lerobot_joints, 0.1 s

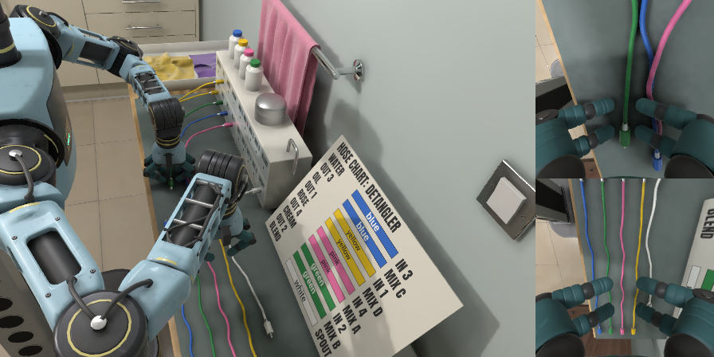R joints 77 76 -79 131 86 -90 55, 362 -262 907, 0 0 -100, 100 0 0, 24, tips 19 -20 109, 19 20 109, -19 20 109, -19 -20 109. L joints 50 37 -79 123 56 -96 -108, 326 86 789, 0 2 -100, 99 -16 0, 23, tips 19 20 109, 19 -19 110, -19 -20 109, -19 20 109. Torso joints 657. Base. Camera 224 -723 1590, 31 65 -69, 93 -34 10
{"right_j1.pos": 76.6, "right_j2.pos": 75.7, "right_j3.pos": -79.3, "right_j4.pos": 131.3, "right_j5.pos": 85.8, "right_j6.pos": -90.4, "right_j7.pos": 55.4, "right_grip.pos": 22, "right_thumb_x.pos": 18.6, "right_thumb_y.pos": -20.0, "right_thumb_z.pos": 109.0, "right_index_x.pos": 18.6, "right_index_y.pos": 20.3, "right_index_z.pos": 109.3, "right_middle_x.pos": -18.6, "right_middle_y.pos": 20.3, "right_middle_z.pos": 108.9, "right_ring_x.pos": -18.6, "right_ring_y.pos": -20.3, "right_ring_z.pos": 109.3, "left_j1.pos": 50.3, "left_j2.pos": 37.0, "left_j3.pos": -78.8, "left_j4.pos": 123.1, "left_j5.pos": 56.0, "left_j6.pos": -96.3, "left_j7.pos": -108.0, "left_grip.pos": 20, "left_thumb_x.pos": 18.6, "left_thumb_y.pos": 19.5, "left_thumb_z.pos": 109.4, "left_index_x.pos": 18.6, "left_index_y.pos": -19.2, "left_index_z.pos": 109.7, "left_middle_x.pos": -18.6, "left_middle_y.pos": -20.0, "left_middle_z.pos": 108.9, "left_ring_x.pos": -18.6, "left_ring_y.pos": 20.1, "left_ring_z.pos": 109.0, "t1.pos": 656.7, "forward.pos": 0.0, "left.pos": 0.0, "turn_left.pos": 0.0}

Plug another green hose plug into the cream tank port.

{"right_j1.pos": 76.6, "right_j2.pos": 75.7, "right_j3.pos": -79.3, "right_j4.pos": 131.3, "right_j5.pos": 85.8, "right_j6.pos": -90.4, "right_j7.pos": 55.4, "right_grip.pos": 22, "right_thumb_x.pos": 18.6, "right_thumb_y.pos": -20.4, "right_thumb_z.pos": 109.0, "right_index_x.pos": 18.6, "right_index_y.pos": 20.8, "right_index_z.pos": 108.8, "right_middle_x.pos": -18.6, "right_middle_y.pos": 20.6, "right_middle_z.pos": 108.8, "right_ring_x.pos": -18.6, "right_ring_y.pos": -20.9, "right_ring_z.pos": 108.6, "left_j1.pos": 50.1, "left_j2.pos": 37.1, "left_j3.pos": -79.0, "left_j4.pos": 122.9, "left_j5.pos": 55.7, "left_j6.pos": -96.0, "left_j7.pos": -108.1, "left_grip.pos": 20, "left_thumb_x.pos": 18.6, "left_thumb_y.pos": 19.6, "left_thumb_z.pos": 109.3, "left_index_x.pos": 18.6, "left_index_y.pos": -19.3, "left_index_z.pos": 109.6, "left_middle_x.pos": -18.6, "left_middle_y.pos": -20.0, "left_middle_z.pos": 109.2, "left_ring_x.pos": -18.6, "left_ring_y.pos": 20.2, "left_ring_z.pos": 109.4, "t1.pos": 656.7, "forward.pos": -0.1, "left.pos": 0.0, "turn_left.pos": 0.0}
